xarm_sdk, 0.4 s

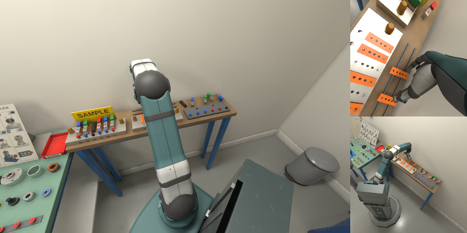R 532 -330 76, -33 -47 -82, 72 44 -54, 56, tips 15 -1 124, 15 95 126, 6 44 74. Base. Head -53 44. Camera -10 107 600, 43 -57 -69, -80 -60 0
arm.set_servo_cartesian([531.8, -330.5, 75.5, -146.9, 11.2, 128.5])
arm.set_gripper_position(493)
arm.move_thumb(15.1, -1.4, 124.5)
arm.move_index(15.3, 94.9, 125.7)
arm.move_middle(6.3, 43.7, 74.2)
base.move(0.0, 0.0, 0.0)
head.move(-52.9, 44.0)

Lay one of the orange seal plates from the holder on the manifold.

arm.set_servo_cartesian([526.5, -326.8, 57.8, -164.1, 13.8, 87.9])
arm.move_thumb(15.0, -1.0, 124.1)
arm.move_index(15.3, 95.0, 124.8)
arm.move_middle(6.3, 43.8, 74.0)
